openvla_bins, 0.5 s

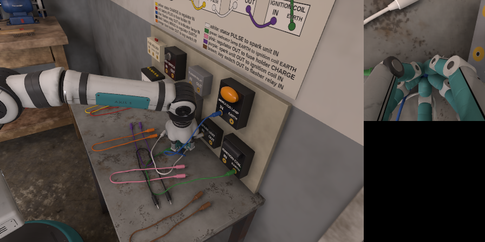R 1 76 800, 0 53 85, 97 21 -13, 8, tips 0 -11 145, 12 -6 145, 8 10 146, -6 10 145, -11 -5 145. Base. Camera 553, 5 -80 -59

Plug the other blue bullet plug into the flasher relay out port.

119 121 135 133 131 132 0 128 128 128 128 128 128 128 128 128 128 128 128 128 128 128 128 128 128
